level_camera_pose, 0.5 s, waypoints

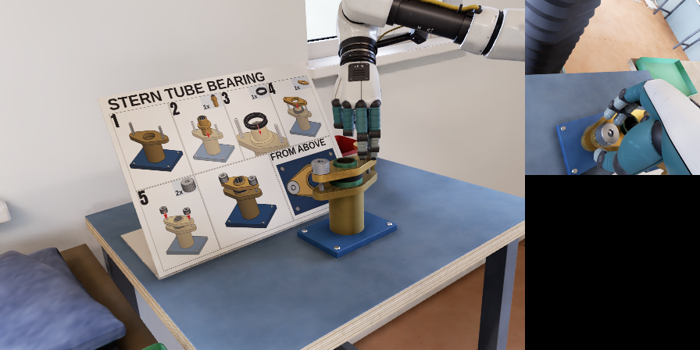R 156 239 747, 0 100 -1, -20 -1 -98, 38, tips 15 20 125, 24 74 126, 6 73 126, -9 40 65, -21 38 58. Base. Camera 383, -3 34 94, 100 9 0
R539560437500600499480499402038t500500500i500500500m500500500r500500500l500500500 B500500500

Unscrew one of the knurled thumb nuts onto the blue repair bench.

R539560437500600500454500411038
